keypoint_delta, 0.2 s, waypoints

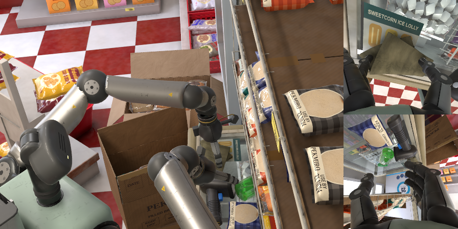R -20 1101 1127, 23 79 57, -93 0 37, 72, tips 0 -72 145, 23 17 147, 0 18 147, -23 17 147. L 4 1267 1398, 9 100 3, 18 1 -98, 101, tips 0 50 145, 23 -105 127, 0 -69 147, -23 -103 129. Camera 2109, -7 61 79, 99 11 0

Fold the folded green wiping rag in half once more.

R500500500504500498496500502t500500500i500500500m500500500r500500500 L500501500499500505501499495t500496503i500499499m500500500r500500500
